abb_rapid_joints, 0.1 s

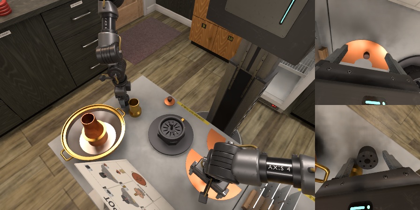R joints 70 39 -117 87 -49 -13 -4, 460 -337 30, 0 0 -100, -64 -77 0, 86. L joints 70 26 -109 88 -62 -17 -24, 478 208 65, 0 0 -100, 10 -100 0, 110. Torso joints 865. Base. Camera 732 226 809, -39 -44 -81, -75 66 1
T_ROB_R: MoveAbsJ [69.6,39.4,-117.1,86.7,-49.1,-13.5,-4.1], vmax, fine, tool0;
T_ROB_R: g_MoveTo 85.7;
T_ROB_L: MoveAbsJ [70.4,25.7,-109.0,87.8,-61.8,-16.6,-23.5], vmax, fine, tool0;
T_ROB_L: g_MoveTo 110.0;
Set_torso [865.4];
Set_base [0.0,0.0,0.0];

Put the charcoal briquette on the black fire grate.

T_ROB_R: MoveAbsJ [69.6,39.4,-117.1,86.6,-49.1,-13.4,-4.1], vmax, fine, tool0;
T_ROB_R: g_MoveTo 49.7;
